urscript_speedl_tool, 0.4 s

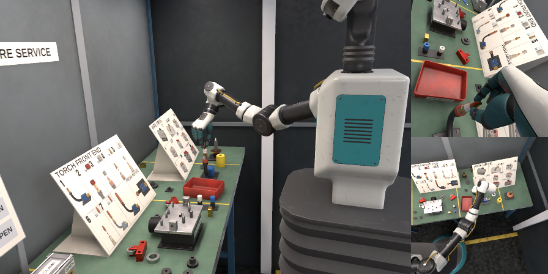R -21 415 1358, 1 100 0, -70 1 -71, 2, tips 15 34 124, 16 58 126, 7 43 74, -10 40 66, -21 39 59. Base. Camera 600, -1 27 96, 100 4 0

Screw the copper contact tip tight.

speedl(in_tool([0.003, -0.001, 0.000, -0.01, 0.00, 1.58]), a=5)
rq_move(255)
set_thumb([0.002, 0.035, -0.010])
set_index([0.005, -0.034, -0.012])
set_middle([0.000, 0.000, -0.010])
set_ring([0.000, 0.000, -0.010])
set_little([0.001, 0.000, -0.008])
set_base([0.000, 0.000, 0.000])
